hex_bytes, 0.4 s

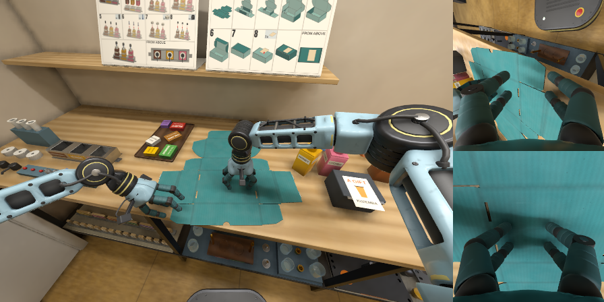R 47 476 333, 1 100 0, -100 1 0, 52, tips 19 -34 131, 19 34 131, -19 34 131, -19 -34 131. L -175 454 230, 62 79 0, -79 62 0, 57, tips 19 37 131, 19 -37 131, -19 -37 131, -19 37 131. Base. Head 0 43. Camera 496, 0 68 73, 100 0 0

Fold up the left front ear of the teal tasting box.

80480487080080080088F8008008008008008008008008008008008008008008008008008007B9800800800800800800800800800800800800800800800800800
